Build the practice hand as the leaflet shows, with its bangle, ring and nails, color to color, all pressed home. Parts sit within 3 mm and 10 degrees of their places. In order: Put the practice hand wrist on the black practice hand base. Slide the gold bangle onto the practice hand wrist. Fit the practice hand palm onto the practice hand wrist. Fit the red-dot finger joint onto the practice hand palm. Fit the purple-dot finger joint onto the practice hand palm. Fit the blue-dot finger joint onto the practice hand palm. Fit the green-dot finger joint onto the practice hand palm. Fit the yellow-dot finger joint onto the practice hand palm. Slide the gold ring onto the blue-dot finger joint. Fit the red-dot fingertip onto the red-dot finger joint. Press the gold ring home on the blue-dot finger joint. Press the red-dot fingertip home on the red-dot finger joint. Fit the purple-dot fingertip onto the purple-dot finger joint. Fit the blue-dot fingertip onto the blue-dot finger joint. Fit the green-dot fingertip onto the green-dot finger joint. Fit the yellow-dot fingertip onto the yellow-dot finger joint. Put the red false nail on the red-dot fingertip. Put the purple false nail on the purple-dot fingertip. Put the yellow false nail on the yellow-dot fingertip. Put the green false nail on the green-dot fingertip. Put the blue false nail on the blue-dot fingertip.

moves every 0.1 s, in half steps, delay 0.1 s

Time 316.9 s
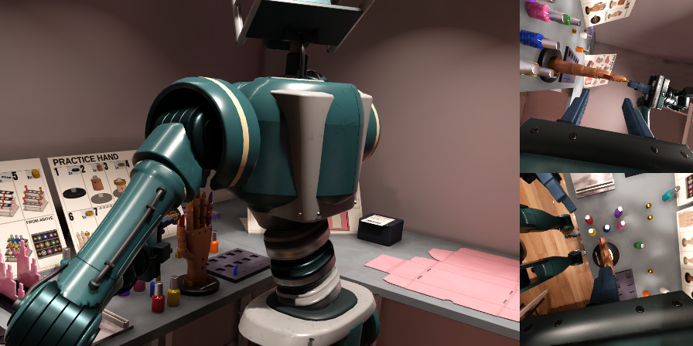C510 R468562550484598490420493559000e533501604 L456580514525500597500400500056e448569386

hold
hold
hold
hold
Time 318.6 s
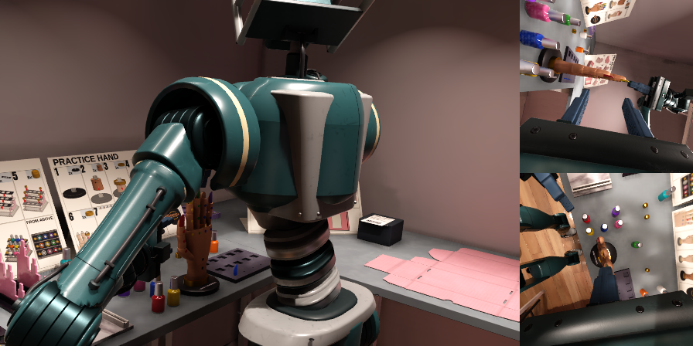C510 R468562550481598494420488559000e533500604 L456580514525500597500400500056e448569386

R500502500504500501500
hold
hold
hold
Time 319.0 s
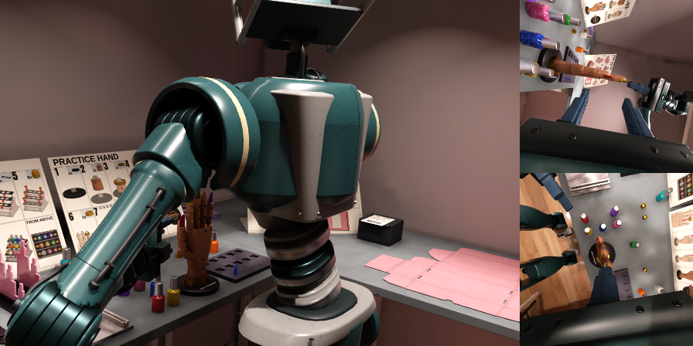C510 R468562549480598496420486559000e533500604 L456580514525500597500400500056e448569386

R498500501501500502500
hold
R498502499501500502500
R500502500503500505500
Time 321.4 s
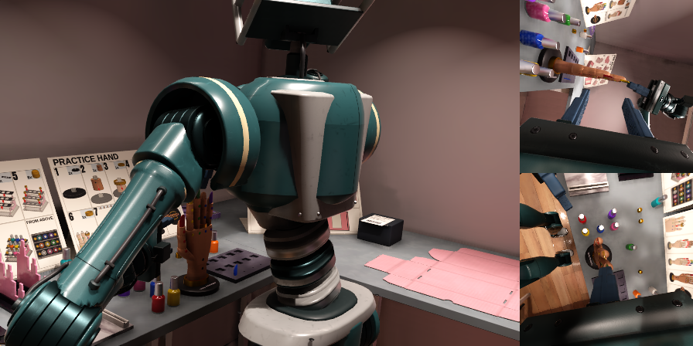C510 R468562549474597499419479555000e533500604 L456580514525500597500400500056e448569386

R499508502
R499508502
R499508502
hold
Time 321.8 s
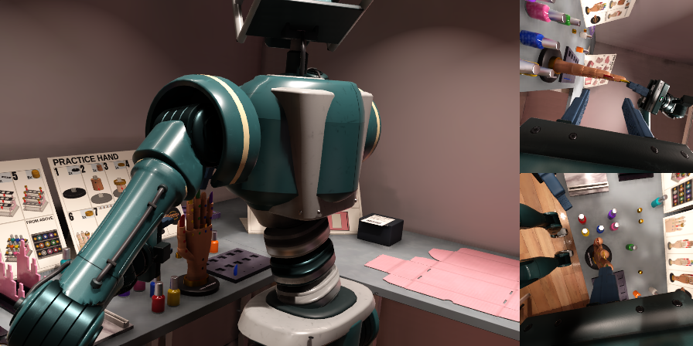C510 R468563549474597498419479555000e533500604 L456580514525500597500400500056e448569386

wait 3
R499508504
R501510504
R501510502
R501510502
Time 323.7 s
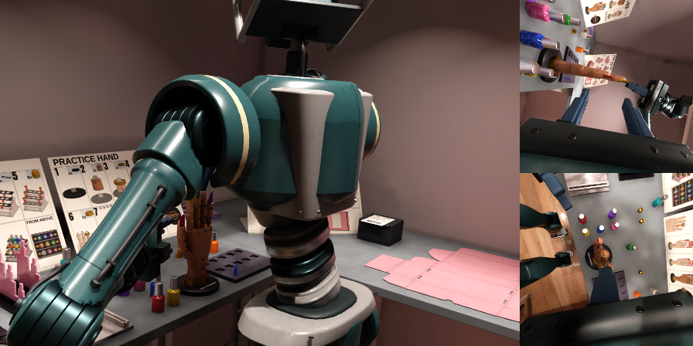C510 R468563549474597498419479555000e533500604 L456580514525500597500400500056e448569386

R501502498501500498507
hold
hold
hold
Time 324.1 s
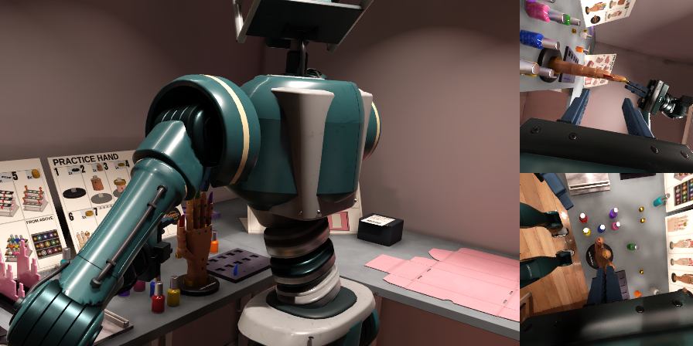C510 R469564549475597498419480555004e533500604 L456580514525500597500400500056e448569386

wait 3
R499500502
hold
R499498502
hold
hold
R499498502
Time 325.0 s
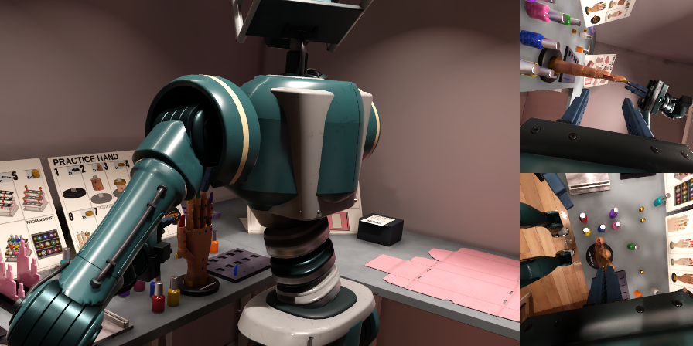C510 R469563549475597498419480555004e533500604 L456580514525500597500400500056e448569386

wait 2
R499498502504500499500
R499498502507500498500
R500498500510502494500
R500498500514504493500
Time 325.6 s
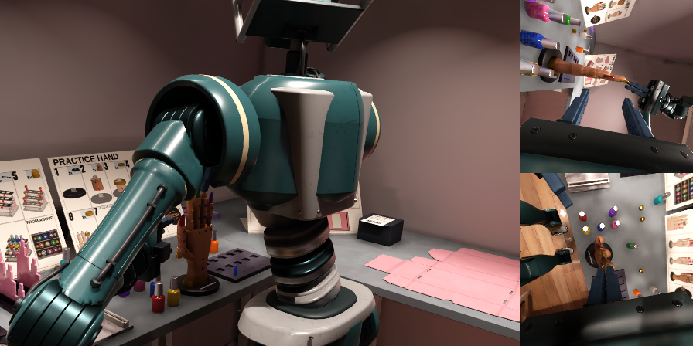C510 R469563549476597501419480555004e532499604 L456580514525500597500400500056e448569386

R499498502515504491500
R499498504515504491500
R499500504515504491500
R499500502515504491500
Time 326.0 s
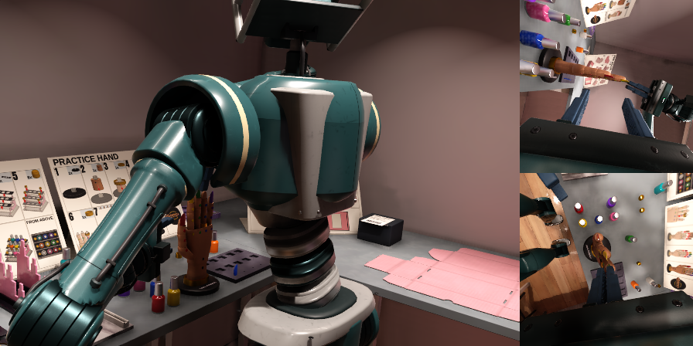C510 R468563549483598512419479555004e523495600 L456580514525500597500400500056e448569386

R501500502512502493500
R501500502510502494500
hold
hold
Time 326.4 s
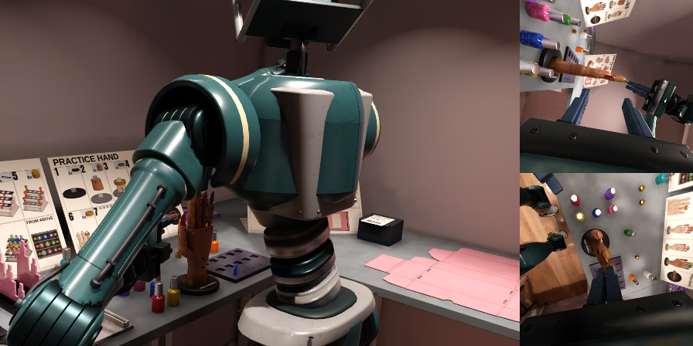C510 R468563549488598518419479555004e519494598 L456580514525500597500400500056e448569386

hold
R499500502498500501500
R499500502495498503500
R501502502492498506500
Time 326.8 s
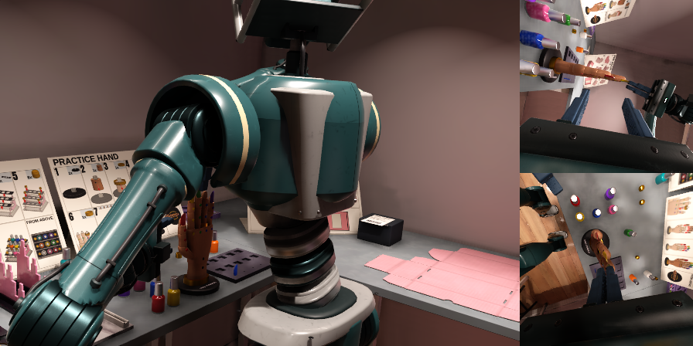C510 R468563549487598517419480555004e519494599 L456580514525500597500400500056e448569386

R501502502489496510500
R499504502487496509500
R499504502487496509500
R499504502487496509500e538512512
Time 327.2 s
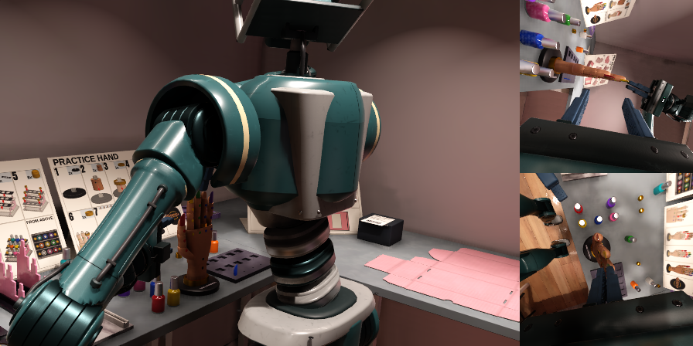C510 R468563549480598507419479555004e526497602 L456580514525500597500400500056e448569386

R499504502487496509500
R501504502490498508500
R501502502493498504500
hold
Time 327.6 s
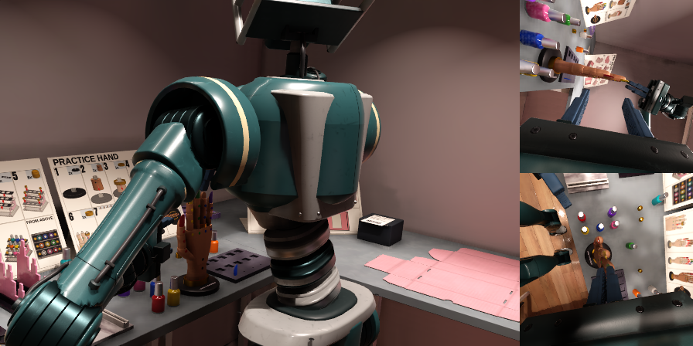C510 R468563549475597499419479555004e533500604 L456580514525500597500400500056e448569386

R499502502498500499500
hold
hold
hold
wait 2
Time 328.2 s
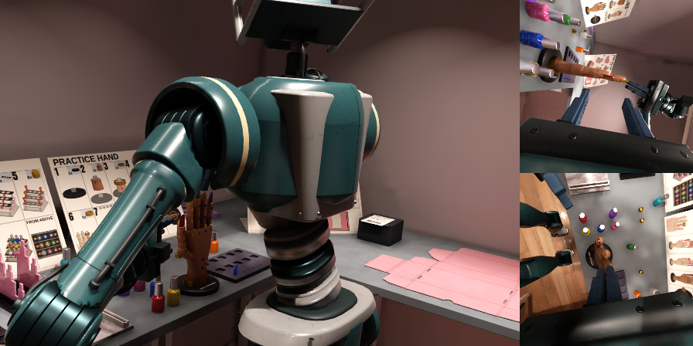C510 R469563549475597498419480555004e533500604 L456580514525500597500400500056e448569386

R499500502
R499498502
R499496502
hold
R498494499
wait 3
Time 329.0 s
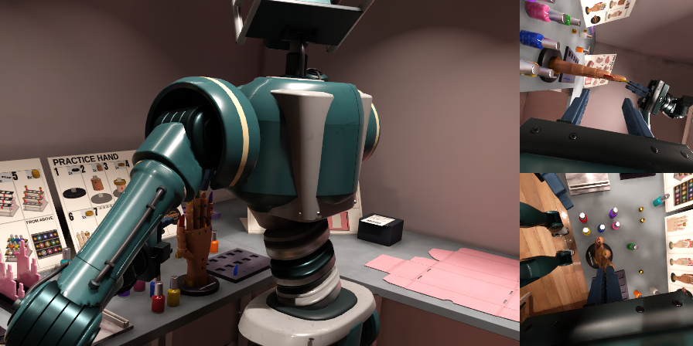C510 R468563549475597498419480555004e533499604 L456580514525500597500400500056e448569386

hold
R499500502 L500500500501500504474
L502500501502500509500
L502500501505500514500
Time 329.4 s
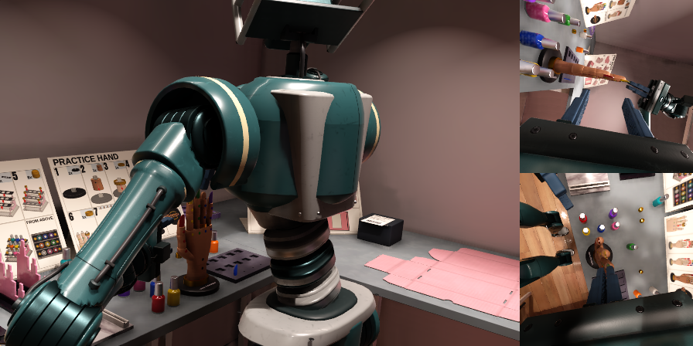C510 R468562549475597498419480555004e533499604 L456580514525500597502400500054e448569386

L500500500505500520500
R500498500 L500500500507500529500
R500496500 L500500500508500533500
R500494500 L500500500508500533500
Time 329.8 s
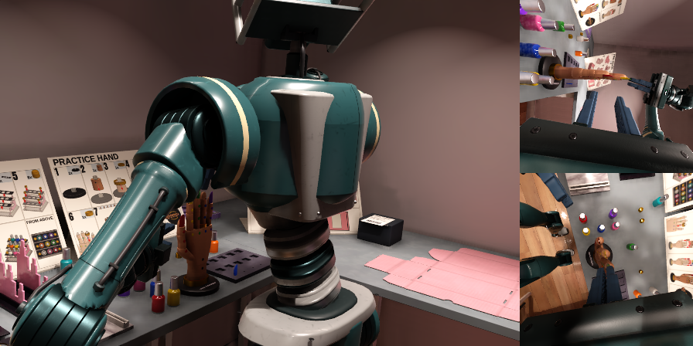C510 R468562549475597498419480555004e533499604 L457580514525500597520402495030e450571386

R500492500 L500500500508500533500
R502490499 L500500500510500534500
R505486497 L500500500509500536500
R507484489 L500500500507500535500e508502500
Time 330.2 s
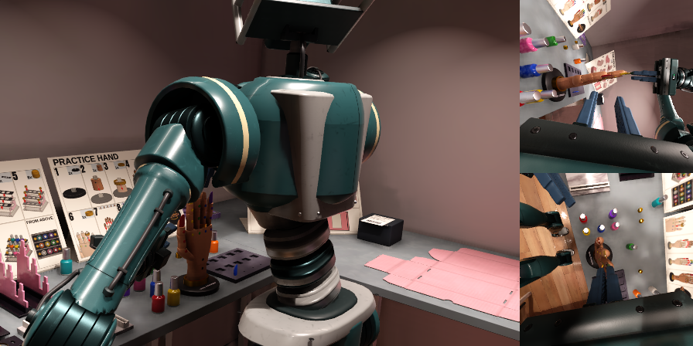C510 R469560549475597499419480555004e534498604 L457580514525499597543411488030e454572386

R507484481 L500500500508500533500e506502500
R498490468 L501500498508500533500
R491496456 L501500498508500533500
R482504442500498500500 L500500500510500534500
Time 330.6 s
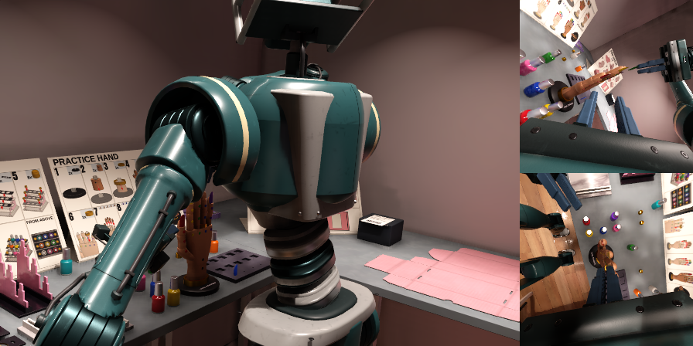C510 R469558544475597499419479555004e528495602 L457580514525500597565426484030e456573386

R477508432500496500500 L500500500510500534500
R473512429500490500500e419486462 L498500499507500535500
R473516431500484500500e425492462 L498500499507500535500
R472514435499476502500e433500464 L498498501508500533500
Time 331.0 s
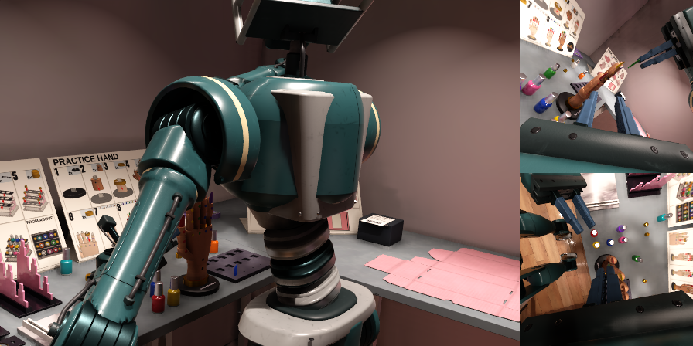C510 R464560529475597498416479551004e511493594 L457580514525500597581446479030e459575387

R473512437498470501500e442506468 L499498502508500533500
R478516441498468499500 L502500501510500534500
R481522447500470500500 L502502501510500534500
R484526457500474500500 L500502500508500533500
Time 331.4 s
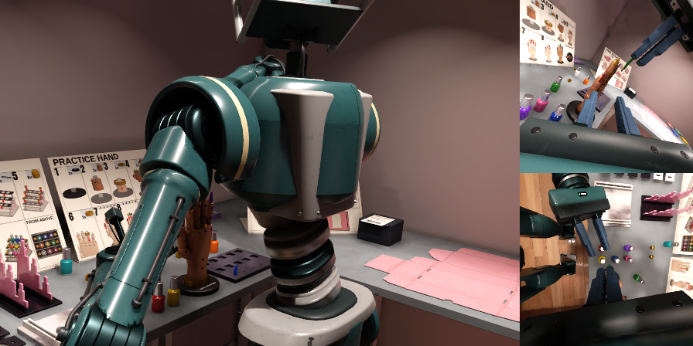C510 R459563516476597492407480532004e499495587 L458579514525499597592469476030e463577388

R490528468499482502500 L500500500508500533500
R494528482499490502500 L500500500506500531500
R498528493 L501500498506500526500
R500522500 L502500499504500518500e502500499
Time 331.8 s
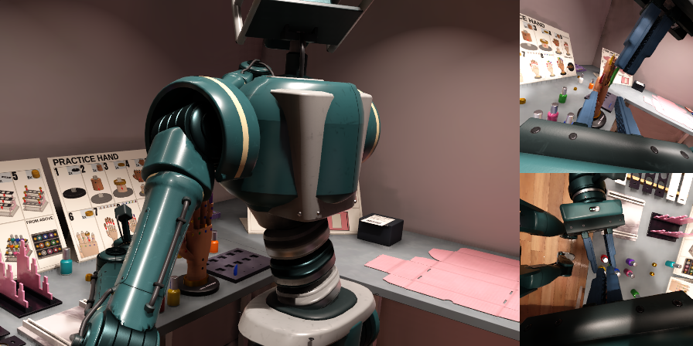C510 R456569510476597490404479521004e494498584 L458580514525500597597493475030e466578388

R500514500 L502498501503500511500
L500498500
hold
hold
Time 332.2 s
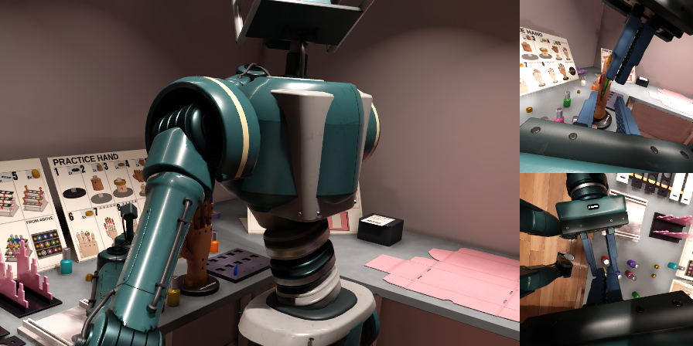C510 R456572510476597489404479521004e494500584 L458579514525500597597501475030e466578388

hold
R502502501499500496500
R504506499497500489500
R505510497496500484500
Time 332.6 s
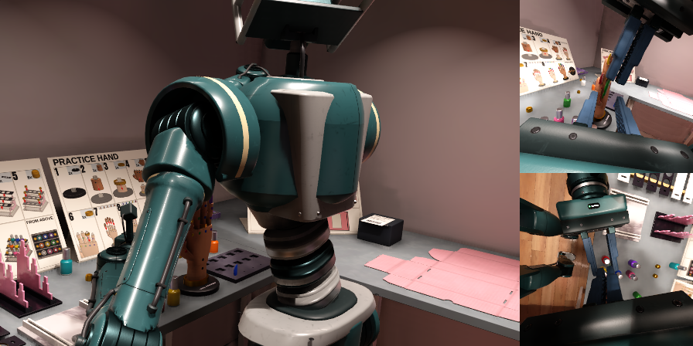C510 R457572510480597489404483521004e494500585 L458579513525500597597500475030e466578388

R507512498495500480500
R504514499496500484500
R504514501498500491500
R502514501499500496500
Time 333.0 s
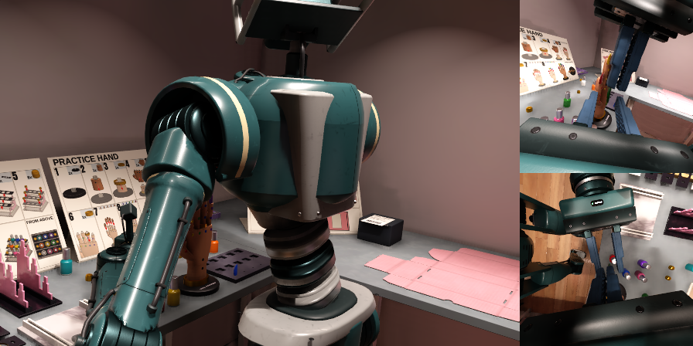C510 R458575510491599486403494521004e493504585 L458579513525500597597500475030e466578388

R500510500
R500506500
hold
hold
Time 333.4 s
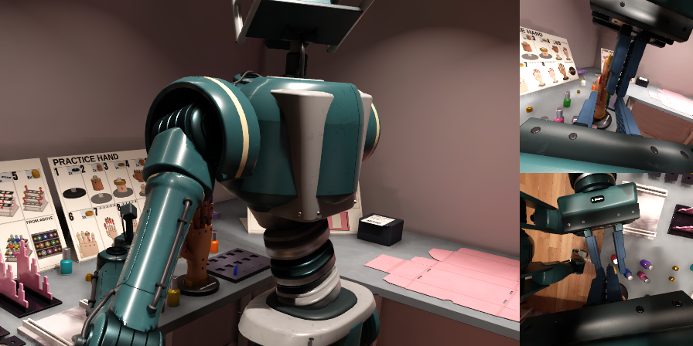C510 R458576510491599486402494521004e492505585 L458579513525500597597500475030e466578388

hold
L500500500500500500482
R498500499
hold
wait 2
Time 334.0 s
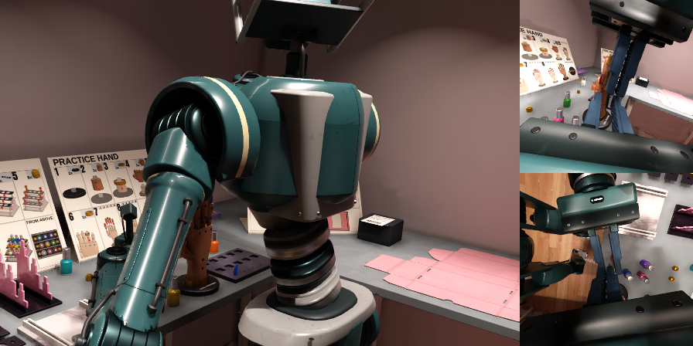C510 R458576510491599486402494521004e492505585 L458579513525500597597500475012e466578388

hold
R500498500
R498498499
hold
hold
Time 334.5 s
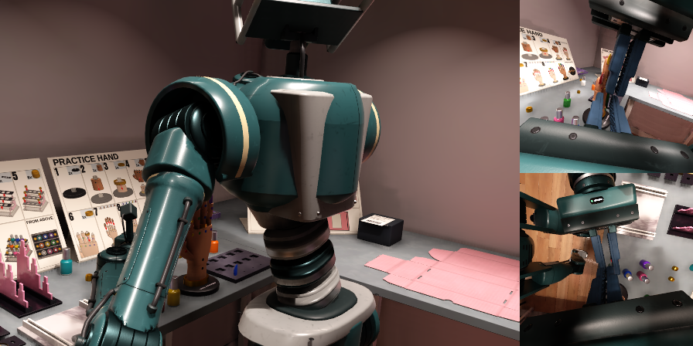C510 R458576510491599486402494521004e492505585 L458579513525500597597500475012e466578388

hold
L500500500500500500488
hold
hold
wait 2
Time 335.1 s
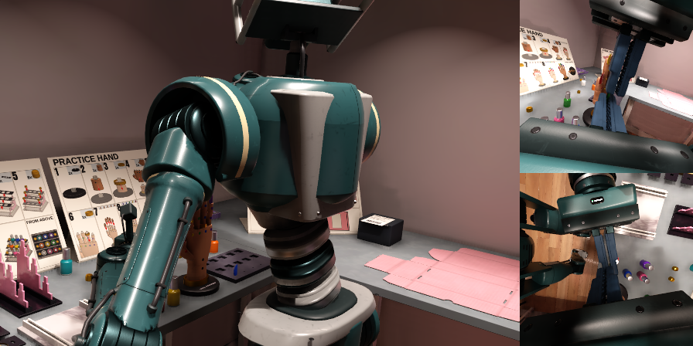C510 R458576510491599486402494521004e492505585 L458579513525500597597500475003e466578388

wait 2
R498498501
R499496502
R499494502
R499494502
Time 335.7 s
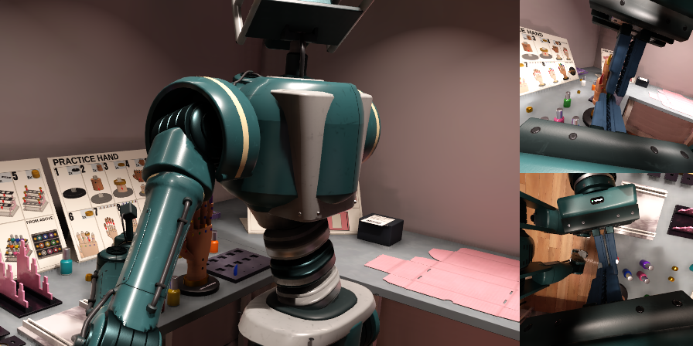C510 R458576510491599486402495521004e492504585 L458579514525500597597500475003e466578388

R499494502
R500492500
R500490500
R498490499
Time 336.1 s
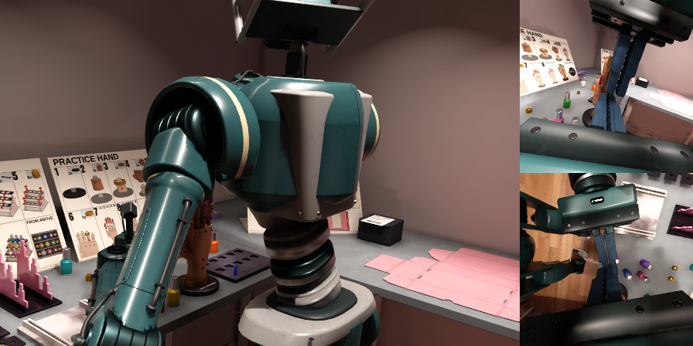C510 R458575510492599486402495521004e492504585 L458579514525500597597500475003e466578388

R498490499
R498490499
hold
hold
R498490499
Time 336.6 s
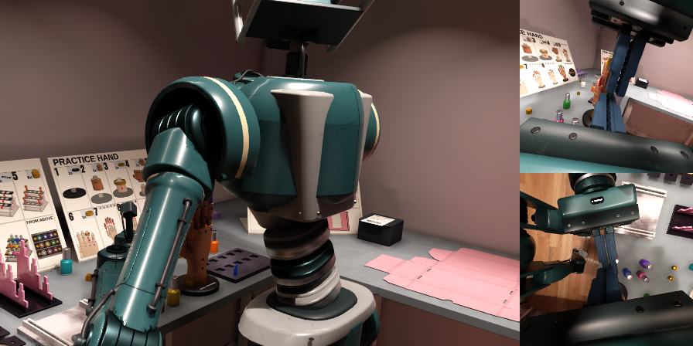C510 R458575510492599486402495521004e492504584 L458578514525499597597500475003e466578388

hold
R498488499
R500486500
hold
R498486499
R498486499
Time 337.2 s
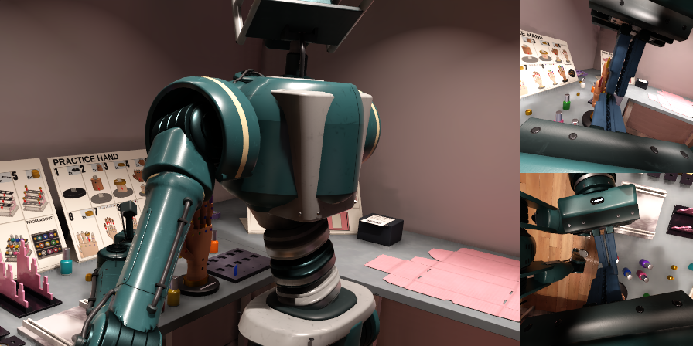C510 R458574510492599486402495521004e492503584 L458578514525499597597500475003e466578388

R499484498
R499484498
hold
hold
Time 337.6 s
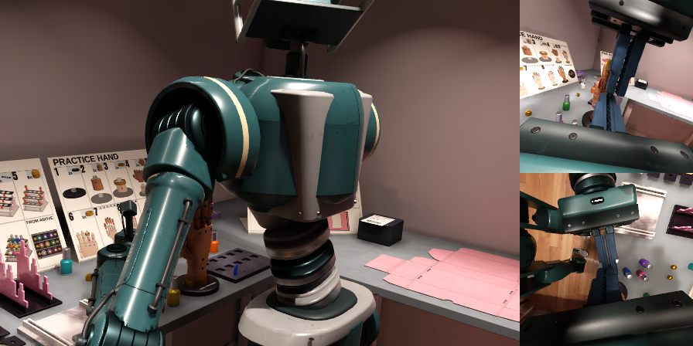C510 R458574510492599486402495521004e492503584 L458577514525498597597500475003e466578388

R498484499495498503500
R498484499493498504500
R498484499489500503500
R498484499486500505500
R498484499484500506500
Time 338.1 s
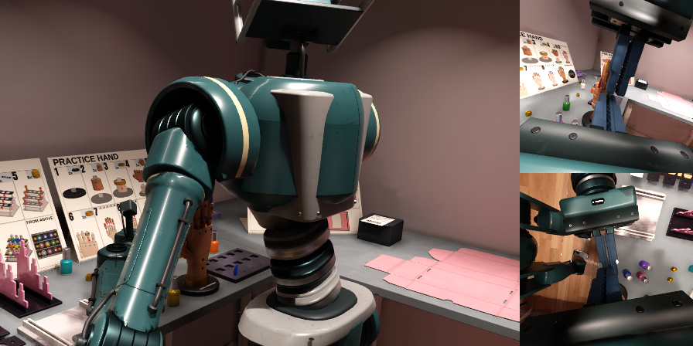C510 R458574510491598481402495521004e495505587 L458577514525498597597500475003e466578388

R498484499484500506500e527506524
R498484499484498504500e527506524
R498482499484498504500e525508521
R498482499486500505500
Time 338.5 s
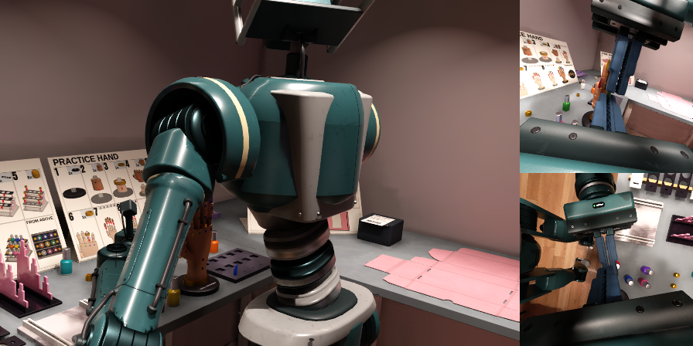C510 R458573510489595472402495521004e499508591 L458577514525498597597500475003e466578388

R500484500489500503500
hold
R498486499497500503500
hold
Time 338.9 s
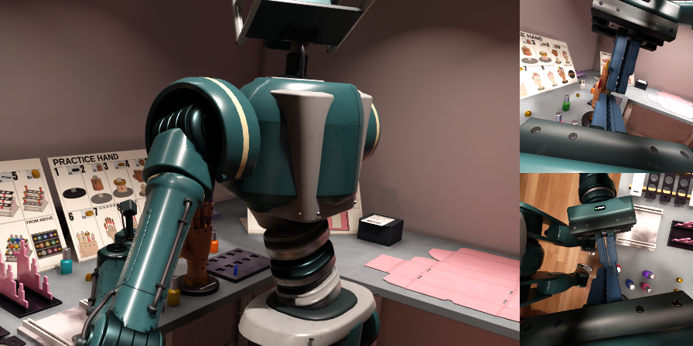C510 R458573510489594467402495521004e501510593 L458577514525498597597500475003e466578389

hold
R500486500502500501500
R500486500504500501500
R498486499508502500500
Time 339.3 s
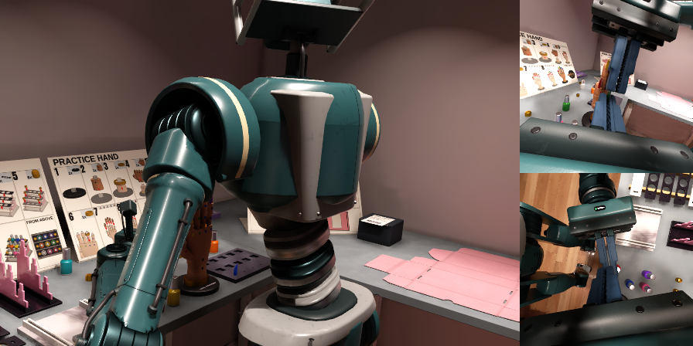C510 R458573510488594468402495521004e500509592 L458577514525498597597500475003e466578389

R498486499513502499500
R498488499515502498500
R499488502515502498500
R499486502513502499500
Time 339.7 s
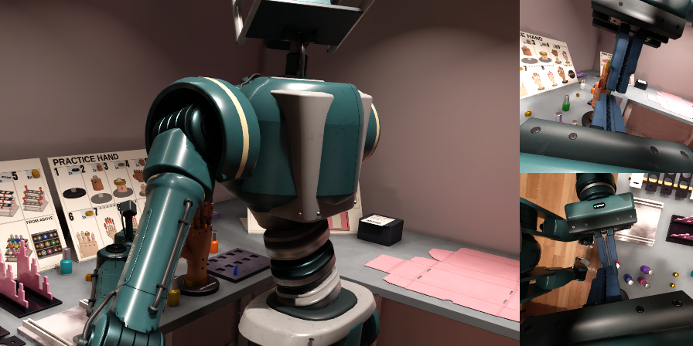C510 R458573510490597478402495521004e495504587 L458577513525498597597500475003e466578388

R501492502515500498500
R502502501516500496500
R502504501516502496500
R502502501516502496500
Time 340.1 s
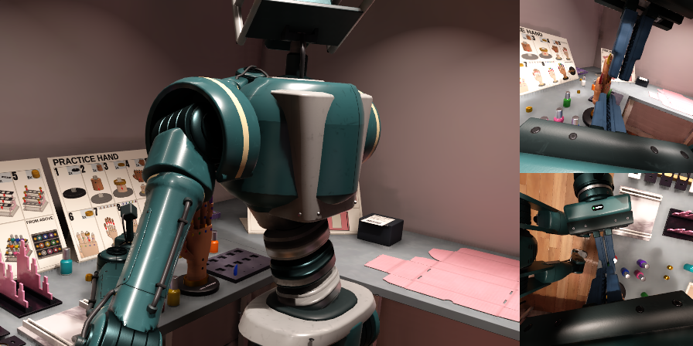C510 R457571510491599487402494521004e493501584 L458580513525500597597500475003e466578388

R502500501516500496500
R500500500513500497500
R500500500509500498500
R502500501504500499500
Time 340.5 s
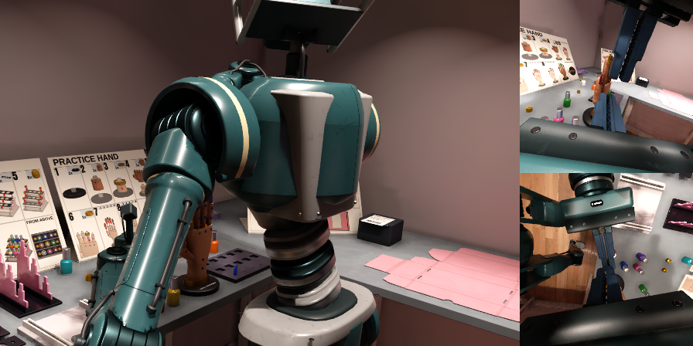C510 R457571510494600498402494521004e488497578 L458579513525500597597500475003e466578388

hold
hold
hold
R498502501501502498510
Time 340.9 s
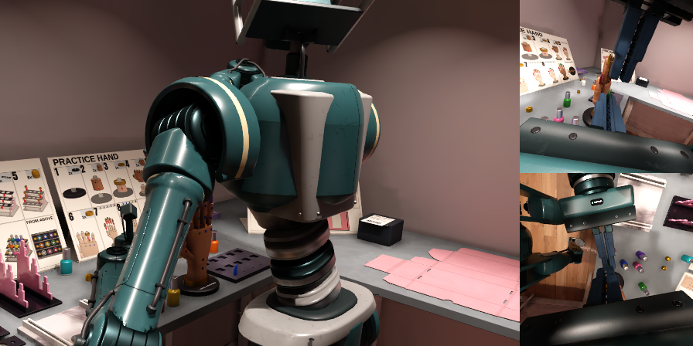C510 R458571510494600500402494521004e488497577 L458579513525500597597500475003e466578388

R496504501501502496500
R494506500500504494500
R491508502498504493500
R493510502500504494500
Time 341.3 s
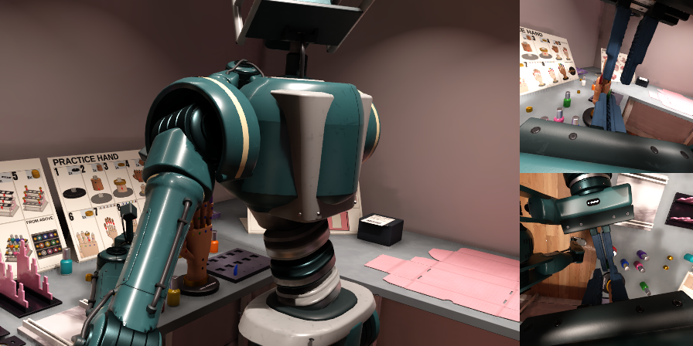C510 R457572510497600500403497523014e487498577 L458579513525500597597500475003e466578388

R496510501
R498508499501502498500
R500506500
R502504501
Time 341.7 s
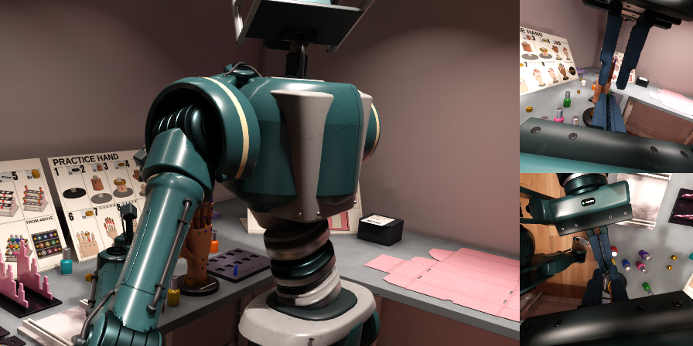C510 R456574510500600500403500525014e486500576 L458579513525500597597500475003e466578388

R502502501
hold
hold
R500502500500500500503
R499504502
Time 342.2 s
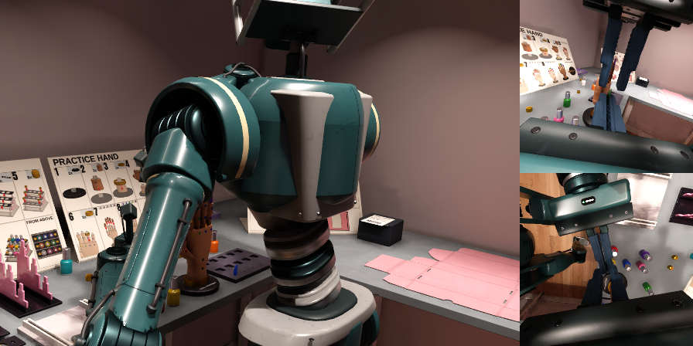C510 R456574510500600500403500525017e486500577 L458579513525500597597500475003e466578388

R499508502500500500495
R500510500
R500512500
R500512500
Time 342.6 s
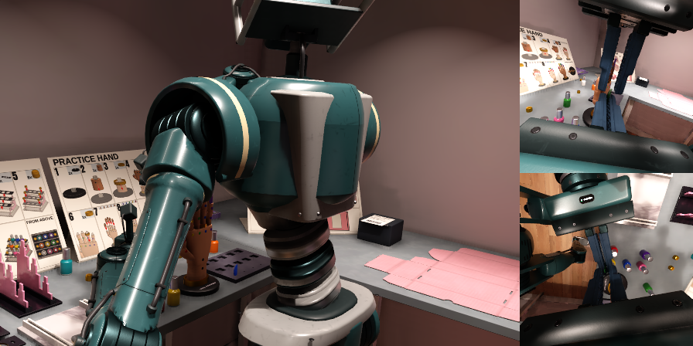C510 R456576510500600500403500525012e486501577 L458579513525500597597500475003e466578388

R500508500
R501504498
hold
hold
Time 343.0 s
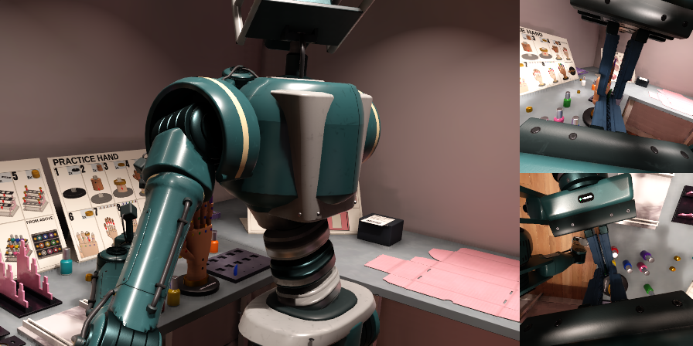C510 R456577510500600499403500525012e486502576 L458579513525500597597500475003e466578388

hold
R499500502500500500497
R499500502500500500505
R500500500500500500505
R500500500500500500505
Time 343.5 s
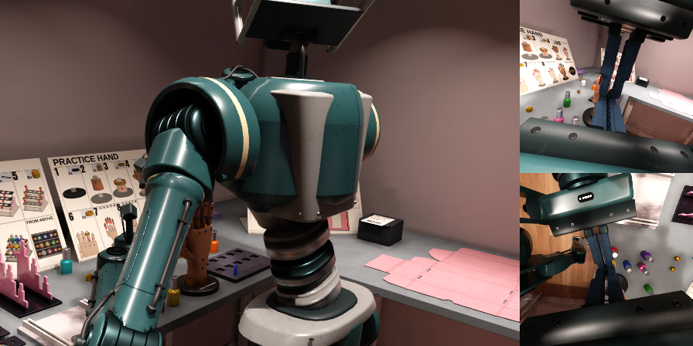C510 R456577510500600499403500525004e486502577 L458579513525500597597500475003e466578388

R500500500500500500505
hold
R500500500500500500505
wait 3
L500500500500500500527
hold
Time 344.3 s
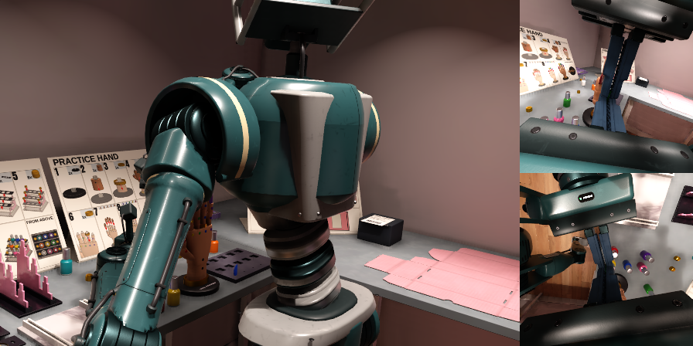C510 R456577510500600500403500525002e486502577 L458579513525500597597500475003e466578388

hold
hold
hold
hold
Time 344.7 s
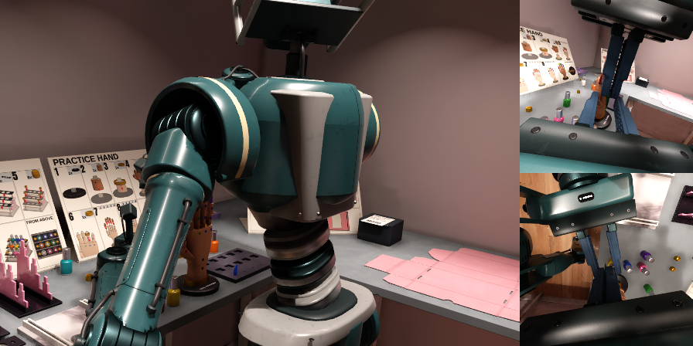C510 R456577510500600500403500525002e486502577 L458579513525500597597500475030e466578388

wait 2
R500494500
R498488499
R498478499
R499470502
